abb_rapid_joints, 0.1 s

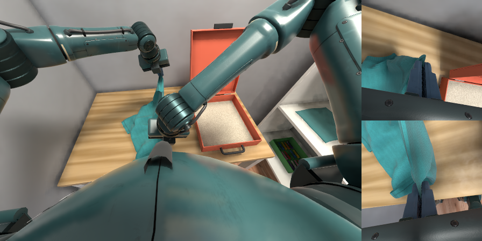R joints 113 11 -116 129 -108 58 125, 322 17 155, 29 18 -94, 0 -98 -19, 3. L joints 99 14 -105 72 81 -59 -114, 634 17 213, 48 -15 -86, 0 -99 17, 3. Torso joints 415. Base. Camera 103 -10 534, 60 -8 -80, -13 -99 0
T_ROB_R: MoveAbsJ [112.7,10.7,-116.1,128.7,-107.8,58.4,125.1], vmax, fine, tool0;
T_ROB_R: g_MoveTo 2.9;
T_ROB_L: MoveAbsJ [99.5,13.8,-104.7,72.2,80.9,-58.8,-113.8], vmax, fine, tool0;
T_ROB_L: g_MoveTo 3.1;
Set_torso [414.7];
Set_base [0.0,0.0,0.0];

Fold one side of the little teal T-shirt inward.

T_ROB_R: MoveAbsJ [113.6,13.0,-111.8,127.8,-106.9,55.2,124.5], vmax, fine, tool0;
T_ROB_R: g_MoveTo 5.2;
T_ROB_L: MoveAbsJ [103.2,15.5,-105.1,72.2,82.6,-62.4,-117.1], vmax, fine, tool0;
T_ROB_L: g_MoveTo 0.0;
Set_base [-0.1,0.1,0.0];
